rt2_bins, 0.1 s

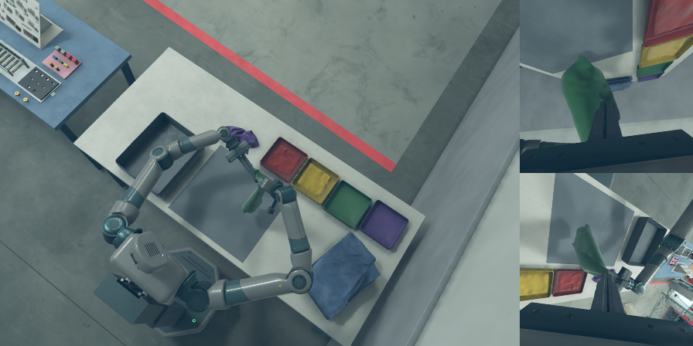R 625 -157 1232, 16 54 -83, -17 84 52, 1. L 708 -63 1038, -22 -91 -36, 97 -24 0, 2. Base. Camera 105 -418 2976, 30 16 -94, 58 -81 5

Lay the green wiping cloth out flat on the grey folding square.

0 127 125 126 122 123 133 255 131 130 132 137 126 124 254 128 128 128
